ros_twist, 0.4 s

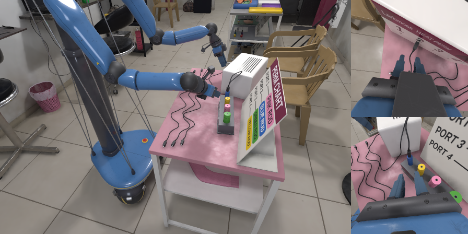R 637 5 913, 36 70 -62, 91 -41 6, 28. L 612 402 882, 42 1 -91, 3 -100 0, 28. Base. Camera 784 -852 1478, -30 71 -64, 94 35 -5

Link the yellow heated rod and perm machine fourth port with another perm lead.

right_twist: {linear: {x: -0.049, y: -0.094, z: -0.007}, angular: {x: -0.51, y: 0.13, z: 0.13}}
right_gripper: {position: 0.028}
left_twist: {linear: {x: -0.060, y: 0.023, z: 0.002}, angular: {x: 0.01, y: -0.01, z: 0.63}}
left_gripper: {position: 0.028}
cmd_vel: {linear: {x: 0.000, y: 0.000}, angular: {z: 0.000}}
